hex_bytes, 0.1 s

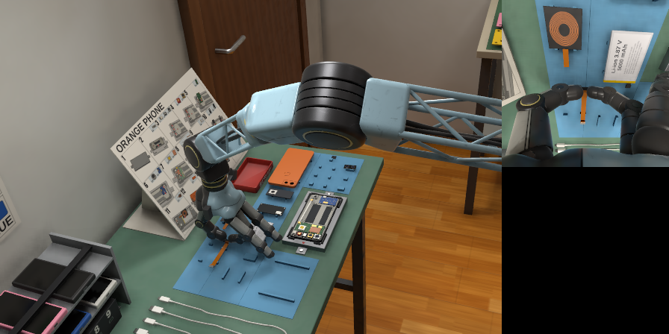R -179 1020 1105, 3 100 -1, 92 -3 -40, 5, tips 0 -16 158, 30 121 160, 0 12 160, -30 125 157. Camera 1034, -7 59 81, 99 12 0

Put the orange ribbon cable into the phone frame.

800800800800800800FFF8007E47F980080080080081C7F88007F480C
